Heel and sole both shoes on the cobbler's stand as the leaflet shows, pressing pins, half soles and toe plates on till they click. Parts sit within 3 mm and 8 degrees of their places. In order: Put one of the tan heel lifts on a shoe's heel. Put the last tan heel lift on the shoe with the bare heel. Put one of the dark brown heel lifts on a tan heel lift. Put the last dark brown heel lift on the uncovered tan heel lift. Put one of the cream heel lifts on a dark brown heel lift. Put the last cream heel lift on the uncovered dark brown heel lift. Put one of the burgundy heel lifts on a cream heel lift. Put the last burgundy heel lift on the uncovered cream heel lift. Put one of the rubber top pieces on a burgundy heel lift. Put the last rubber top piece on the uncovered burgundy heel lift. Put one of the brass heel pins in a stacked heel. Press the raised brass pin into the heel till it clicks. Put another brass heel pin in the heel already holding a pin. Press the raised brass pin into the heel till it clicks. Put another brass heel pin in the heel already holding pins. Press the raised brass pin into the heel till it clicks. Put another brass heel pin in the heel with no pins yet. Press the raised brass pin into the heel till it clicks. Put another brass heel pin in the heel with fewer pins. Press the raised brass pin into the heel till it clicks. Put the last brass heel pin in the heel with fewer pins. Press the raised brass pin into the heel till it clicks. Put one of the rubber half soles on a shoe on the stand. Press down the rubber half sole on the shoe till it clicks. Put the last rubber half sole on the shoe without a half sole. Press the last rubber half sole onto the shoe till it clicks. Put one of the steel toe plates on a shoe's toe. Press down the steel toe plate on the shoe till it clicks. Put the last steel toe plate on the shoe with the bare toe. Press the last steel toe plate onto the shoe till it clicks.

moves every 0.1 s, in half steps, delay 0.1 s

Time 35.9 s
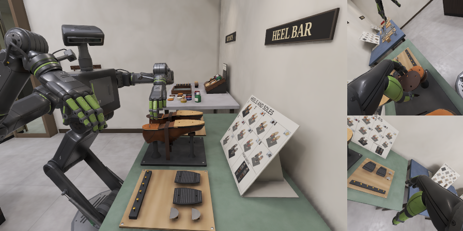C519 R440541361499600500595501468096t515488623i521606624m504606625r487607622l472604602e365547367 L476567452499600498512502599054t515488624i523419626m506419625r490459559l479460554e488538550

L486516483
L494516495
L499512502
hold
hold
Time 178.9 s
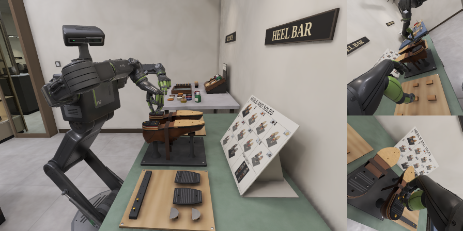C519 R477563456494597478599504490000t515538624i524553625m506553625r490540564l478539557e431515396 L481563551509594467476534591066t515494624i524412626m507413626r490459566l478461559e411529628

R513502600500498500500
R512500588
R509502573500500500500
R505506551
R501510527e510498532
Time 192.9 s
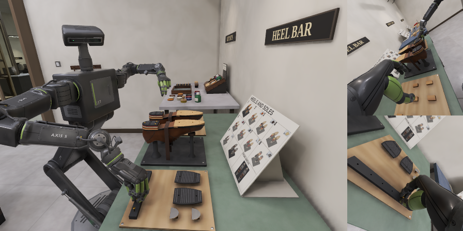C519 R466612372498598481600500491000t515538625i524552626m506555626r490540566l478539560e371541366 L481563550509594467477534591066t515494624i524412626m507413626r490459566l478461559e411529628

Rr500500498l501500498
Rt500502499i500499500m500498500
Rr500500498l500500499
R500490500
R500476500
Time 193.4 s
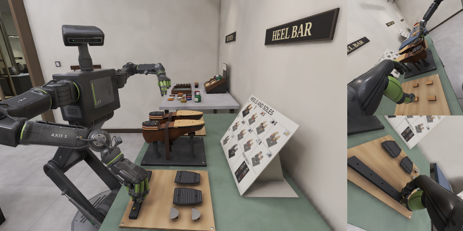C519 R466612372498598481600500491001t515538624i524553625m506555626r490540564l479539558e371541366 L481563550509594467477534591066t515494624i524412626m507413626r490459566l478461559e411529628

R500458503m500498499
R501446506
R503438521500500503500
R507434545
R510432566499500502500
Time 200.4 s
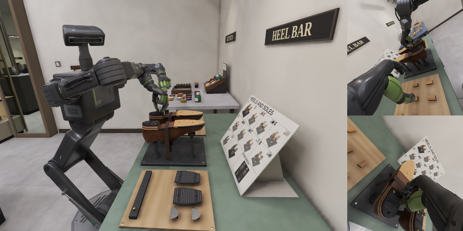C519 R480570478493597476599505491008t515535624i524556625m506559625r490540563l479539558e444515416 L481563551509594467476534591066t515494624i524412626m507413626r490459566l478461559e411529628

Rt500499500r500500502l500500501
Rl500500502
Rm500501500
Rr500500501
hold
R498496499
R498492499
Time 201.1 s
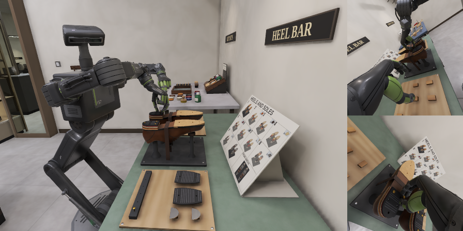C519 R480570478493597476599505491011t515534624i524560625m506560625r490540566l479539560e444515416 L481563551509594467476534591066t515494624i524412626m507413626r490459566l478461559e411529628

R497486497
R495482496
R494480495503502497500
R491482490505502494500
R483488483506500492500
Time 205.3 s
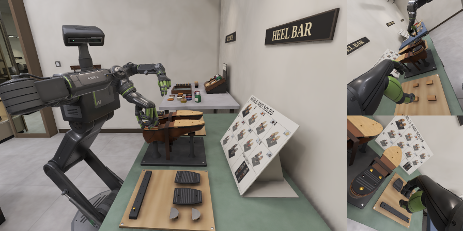C519 R471569417498598481600500490014t515533624i523561625m506561625r490540566l479539560e399524371 L481563551509594467476534591066t515494624i524412626m507413626r490459566l478461559e411529628

R487554403
R487556403
R487556406
R489558407
R489558410
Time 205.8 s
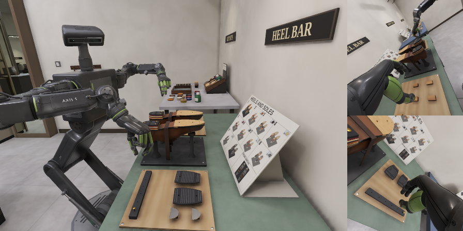C519 R467584391498598481600500490014t515533624i523561625m506561625r490540566l479539560e378534366 L481563550509594467477534591066t515494624i524412626m507413626r490459566l478461559e411529628

R492556410
R492558410
R489556416
R491550427
R496544452
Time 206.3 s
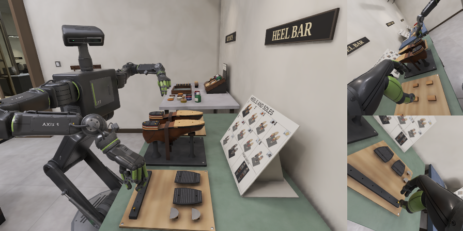C519 R465601365498598481600500490014t515533624i523561625m506561625r490540566l479539560e367539366 L481563550509594467477534591066t515494624i524412626m507413626r490459566l478461559e411529628

R496538476e504500498
R499528492
R501518498
R499512502
hold
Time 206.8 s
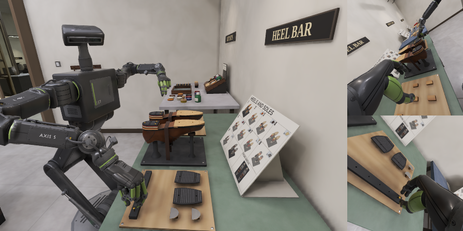C519 R464608362498598481600500490014t515533624i523561625m506561625r490540566l479539560e368539366 L481563550509594467477534591066t515494624i524412626m507413626r490459566l478461559e411529628

R500498500
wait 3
R502498501
R503498503
hold
hold
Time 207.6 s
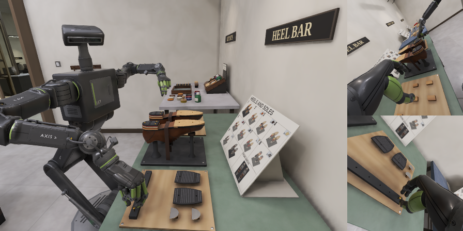C519 R465608362498598481600500490014t515533624i523561625m506561625r490540566l479539560e369539366 L481563550509594467477534591066t515494624i524412626m507413626r490459566l478461559e411529628

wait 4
R498506499
R498512499500498500500
R498514499
R498514499
R500512500
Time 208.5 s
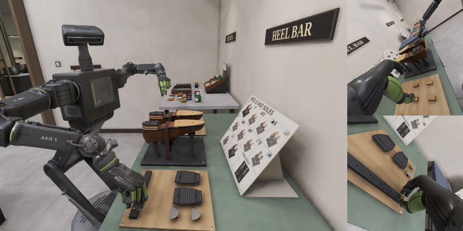C519 R465611362498598481600500491014t515533624i523561625m506561625r490540566l479539560e369540366 L481563550509594467477534591066t515494624i524412626m507413626r490459566l478461559e411529628

R500506500
R499502502
hold
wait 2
Rt500504500i500495500m500496500
hold
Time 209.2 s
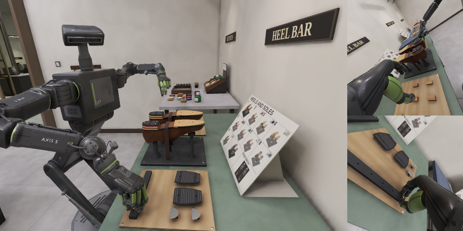C519 R465612362498598481600500491014t515533624i523561625m506561625r490540566l479539560e369540366 L481563550509594467477534591066t515494624i524412626m507413626r490459566l478461559e411529628

Rt500504500i500495500m500496500
Rt500504500i500494500m500495500
Rt500504500i500494500
Rt500504500m500495500
Rt500502499i500498499m500499499
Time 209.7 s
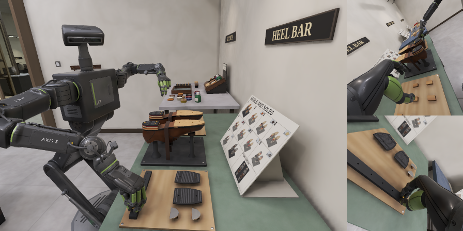C519 R465612362498598481600500491001t515538625i524553626m506555626r490540566l479539560e369540366 L481563550509594467477534591066t515494624i524412626m507413626r490459566l478461559e411529628

Rr500500499l500500499
Ri500500499r500500498l500500498
hold
hold
R500484500
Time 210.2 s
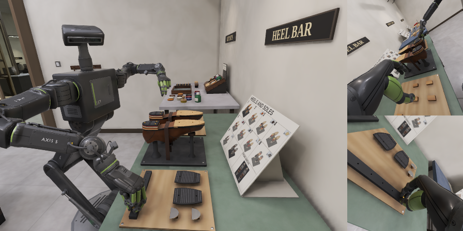C519 R465612362498598481600500491001t515538624i524552625m506555625r490540564l478539558e369540366 L481563550509594467477534591066t515494624i524412626m507413626r490459566l478461559e411529628

R500466500
R500450503
R501442511
R502438535499500502500
R502438557
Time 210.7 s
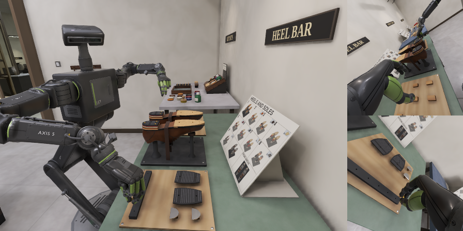C519 R465603363498598481600500491000t515538624i524552625m506555625r490540564l478539558e367539366 L481563550509594467477534591066t515494624i524412626m507413626r490459566l478461559e411529628

R504438576
R504436589499500502500
R506436593e534480500
R504438592e546478502
R503440591500500503500r500501499e548474501
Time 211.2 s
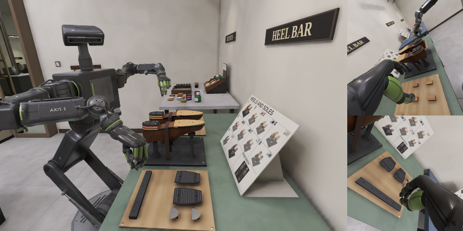C519 R465586384498598479600500491000t515538624i524552625m506555625r490540564l478539558e371535366 L481563550509594467477534591066t515494624i524412626m507413626r490459566l478461559e411529628

R501440592
R503440593499500502500
R502442595
R502448598500500503500
R503456599e587452530
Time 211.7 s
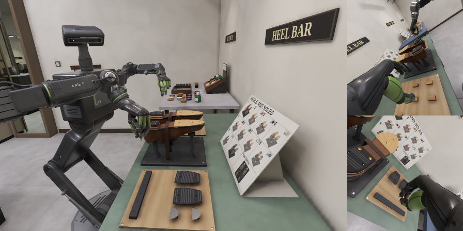C519 R466568412497598479600501491000t515538624i524552625m506555625r490541563l478539558e392525369 L481563550509594467477534591066t515494624i524412626m507413626r490459566l478461559e411529628

R505468603499500502500
R504482605
R504494608499500502500
R504498608e597468571
R503500609e591466581
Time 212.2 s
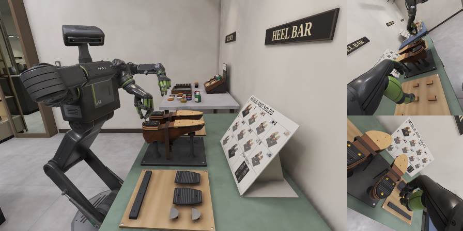C519 R467563438495597477600503491000t515538624i524552625m506555625r490541563l478539558e413516380 L481563551509594467477534591066t515494624i524412626m507413626r490459566l478461559e411529628

R502500611500500503500e586470590
R500502609e580478598
R500502607e569484602
R499502598500500500500e556486599
R498502587e542488590
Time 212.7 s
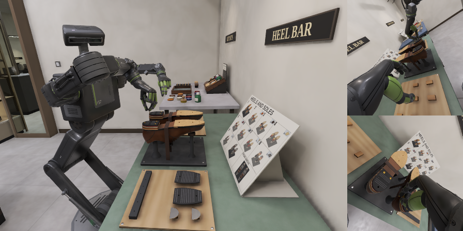C519 R468563468494597477599504490000t515538624i524552625m506555625r490541563l478539558e436509405 L481563551509594467476534591066t515494624i524412626m507413626r490459566l478461559e411529628

R498504561e523480569
R499506538e508476546
R500510516e502486525
R499514502
R500508497
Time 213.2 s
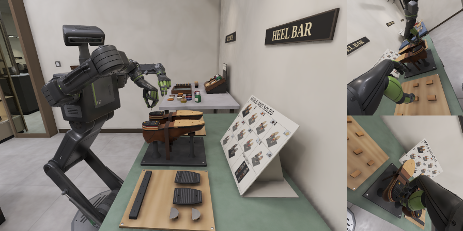C519 R468565483493597476599504490000t515538624i524552625m506555625r490541563l478539558e442505421 L481563551509594467476534591066t515494624i524412626m507413626r490459566l478461559e411529628

hold
hold
hold
hold
R497498497
R495498496
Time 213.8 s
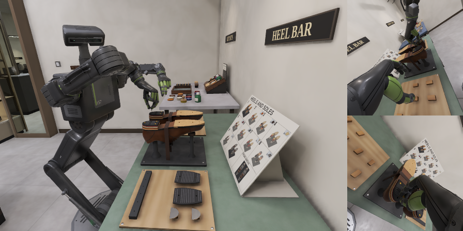C519 R468566483494597477599504490000t515538624i524552625m506555625r490541563l478539558e442505421 L481563551509594467477534591066t515494624i524412626m507413626r490459566l478461559e411529628

hold
hold
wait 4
R498500499495500503500
R500500500489500507500
R499500502488500508500
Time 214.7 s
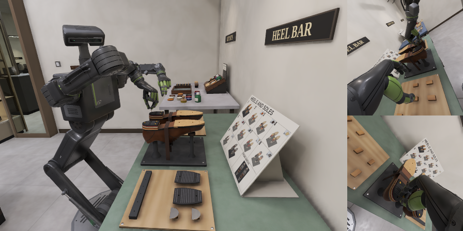C519 R468566483492596474599506490000t515538624i524552625m506555625r490541563l478539558e442505422 L481563551509594467477534591066t515494624i524412626m507413626r490459566l478461559e411529628

R499500502488500508500
R500500500489500507500
R498498499492500504500
R498498499496500502500
hold
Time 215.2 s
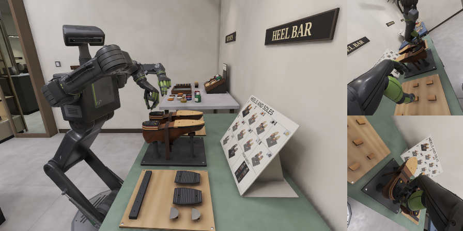C519 R468567483487593466599510489000t515538624i524552625m506555625r490541563l478539558e443504427 L481563551509594467476534591066t515494624i524412626m507413626r490459566l478461559e411529628

hold
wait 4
R497502500
R497504500
R497504497
R497504497
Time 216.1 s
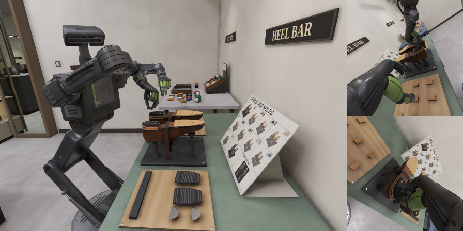C519 R468567483486593465599511489000t515538624i524552625m506555625r490541563l478539558e444505427 L481563551509594467477534591066t515494624i524412626m507413626r490459566l478461559e411529628

R498506499
hold
R498502499
hold
hold
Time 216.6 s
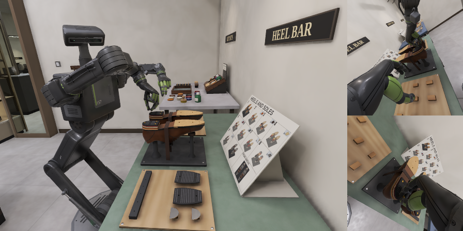C519 R467569483486593465599511489000t515538624i524552625m506555625r490541563l478539558e444505427 L481563551509594467477534591066t515494624i524412626m507413626r490459566l478461559e411529628

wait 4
R500500497
R500502497
R498504499
R498504499
R498502499
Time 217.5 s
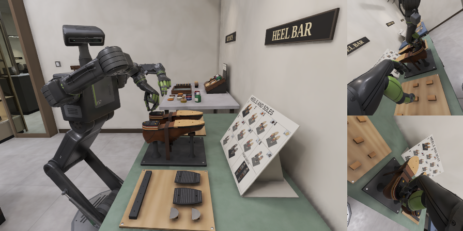C519 R468570483486593465599511489000t515538624i524552625m506555625r490541563l478539558e444506427 L481563551509594467477534591066t515494624i524412626m507413626r490459566l478461559e411529628

hold
hold
Rt500501500
Rt500499500
Rt500498500i500502500m500502500
Rt500495500i500505500m500505500
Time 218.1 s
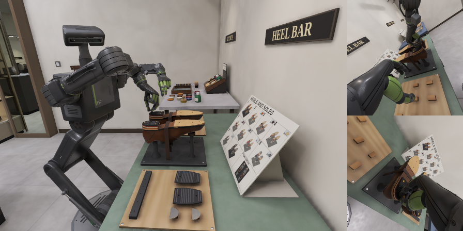C519 R468570483486593465599511489000t515538624i524552625m506555625r490541563l478539558e444506427 L481563551509594467477534591066t515494624i524412626m507413626r490459566l478461559e411529628

Rt500496500
Rt500498500i500505500r500500501
Rt500499500i500504500r500500502l500500501
hold
Rl500500501
